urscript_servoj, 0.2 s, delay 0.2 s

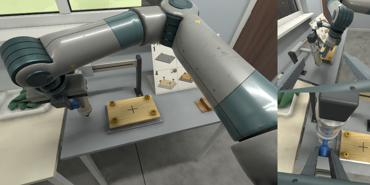R joints 102 0 -88 114 -101 97 112, 493 119 206, 42 1 -91, 2 -100 0, 27. L joints 23 66 29 130 -55 82 -10, 402 311 391, 37 -82 -44, -91 -41 0, 110. Torso joints 605. Base. Head -14 44. Camera 134 -17 574, 70 -17 -70, -24 -97 0
servoj([1.7879, -0.0006, -1.5326, 1.9864, -1.7584, 1.6846, 1.9565]) # right
rq_move(201) # right
servoj([0.4031, 1.1523, 0.5138, 2.2643, -0.9559, 1.4394, -0.1713]) # left
rq_move(36) # left
set_torso([0.605])
set_base([0.000, 0.000, 0.0000])
set_head([-0.2429, 0.7666])

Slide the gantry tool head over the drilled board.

servoj([1.7861, 0.0540, -1.5301, 2.0431, -1.7572, 1.6855, 1.9579]) # right
rq_move(253) # right
servoj([0.4056, 1.1547, 0.5106, 2.2663, -0.9561, 1.4363, -0.1696]) # left
set_base([0.000, 0.000, 0.0002])
